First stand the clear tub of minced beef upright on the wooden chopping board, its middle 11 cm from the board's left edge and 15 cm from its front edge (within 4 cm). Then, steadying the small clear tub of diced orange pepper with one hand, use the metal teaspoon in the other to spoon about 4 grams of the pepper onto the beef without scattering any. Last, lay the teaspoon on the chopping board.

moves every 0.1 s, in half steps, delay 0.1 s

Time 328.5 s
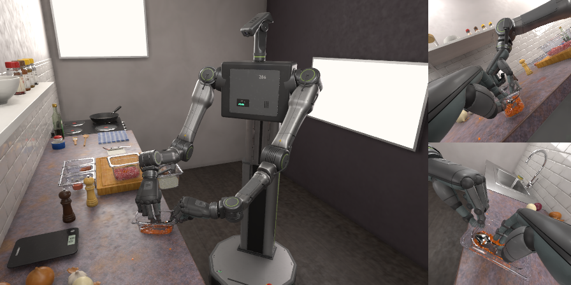C518 R442663507512599496496496400009t518542648i528569649m508569649r488548579l474546571e458627614 L461660501430571512571571496000t518455648i519435649m507447574r488449567l474450560e569614549

hold
hold
hold
hold
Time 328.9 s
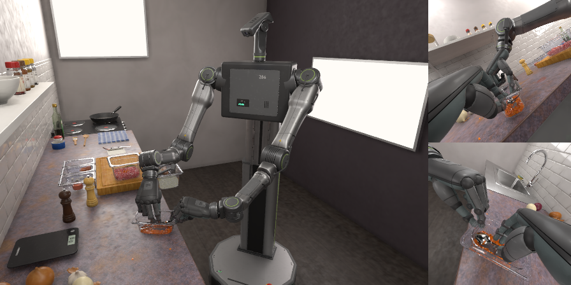C518 R442663507512599496496496400010t518542648i528569649m508569649r488548579l474546571e458627614 L461660501430571512571571496000t518455648i519435649m507447574r488449567l474450560e569614549

hold
hold
hold
R502488502t500498500
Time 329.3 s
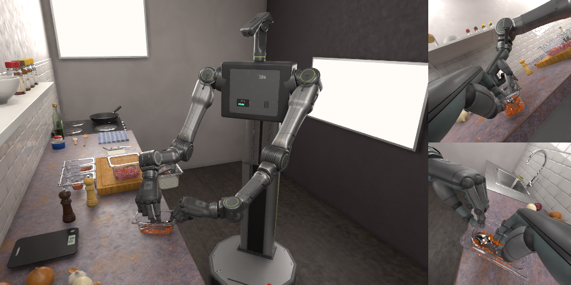C518 R442663507512599496496496400010t518542648i528569649m508569649r488548579l474546571e458627614 L461660501430571512571571496000t518455648i519435649m507447574r488449567l474450560e569614549

R502478502
R502466500502498502500m500502501
R504462501501492504500t500501500m500499500
R506464499505484507500t500502500
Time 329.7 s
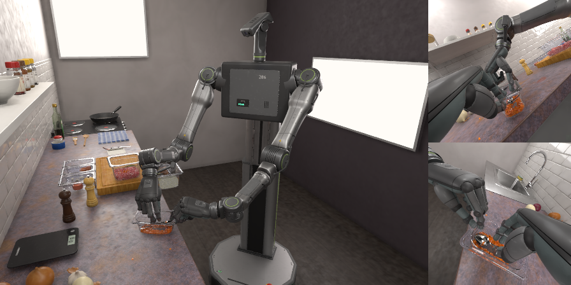C518 R442659507511599496497497400012t518540648i528569649m508571650r488548579l474546571e457626613 L461660501430571512571571496000t518455648i519435649m507447574r488449567l474450560e569614549

R510468500509474509500
R512470498510466512500
R512472498512462514500
R512472498512462514500
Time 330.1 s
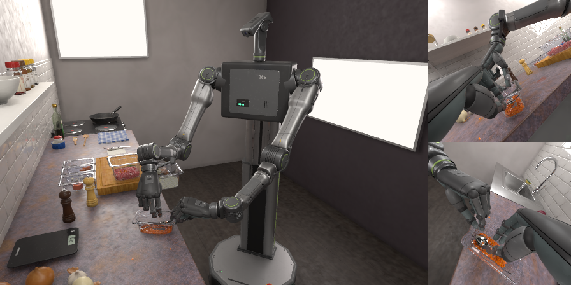C518 R443654507505600503514502401010t518542648i528569649m508570650r488548579l474546571e455623609 L461660501430571512571571496000t518455648i519435649m507447574r488449567l474450560e569614549

R512474498512462512500
R512478498511468510500
R510482500507474509500
R508488501
